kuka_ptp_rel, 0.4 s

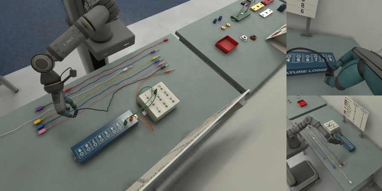R joints 6 55 -69 89 -80 -64 127, 480 -360 147, 28 28 -92, 76 -65 3, 6, tips 13 27 104, 13 52 105, 6 38 53. Torso joints 579. Base. Camera 804 -329 747, -33 36 -87, 62 78 10

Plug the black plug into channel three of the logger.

PTP_REL {A1 -8.62, A2 -3.74, A3 1.92, A4 7.88, A5 5.84, A6 7.71, A7 7.73}
GRIP(0.0)
